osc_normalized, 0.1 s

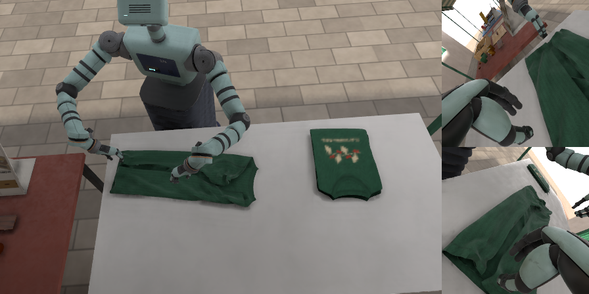R 532 -90 83, 6 1 -100, -20 98 0, 31, tips 12 18 105, 18 61 105, 3 61 105. L 576 266 171, 0 0 -100, -50 87 0, 29, tips 13 -19 104, 18 -60 105, 3 -60 106. Base. Camera 994 594 1284, -47 -17 -87, -28 96 -4

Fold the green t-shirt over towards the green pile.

[-0.009, -0.008, -0.003, -0.001, 0.001, -0.042, -0.28, 0.000, -0.033, 0.000, 0.000, 0.033, 0.000, 0.000, 0.034, 0.000, 0.022, -0.087, -0.011, 0.002, 0.003, 0.018, -0.25, 0.000, 0.039, 0.000, 0.000, -0.033, 0.000, 0.000, -0.033, 0.000, 0.000, 0.000, 0.000]
